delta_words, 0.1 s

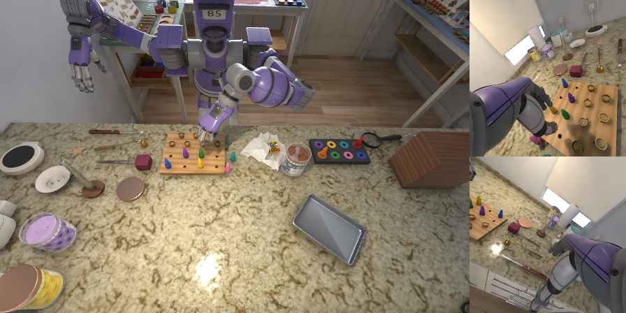R -490 487 680, 0 100 0, -7 0 -100, 96, tips 15 -12 123, 21 106 124, 4 106 125, -13 107 122. L -66 558 482, -9 99 8, 65 0 76, 34, tips 15 -23 124, 24 -71 125, 6 -72 125, -9 -40 66. Base. Camera 694, 3 82 58, 100 -4 0

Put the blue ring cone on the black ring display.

R right 0 tipaway 0t500500500 L left 65 down 6 near 21 tipnear 2 cw 7 tipright 2 open 1i500501500m500500500r500500500 B500500500
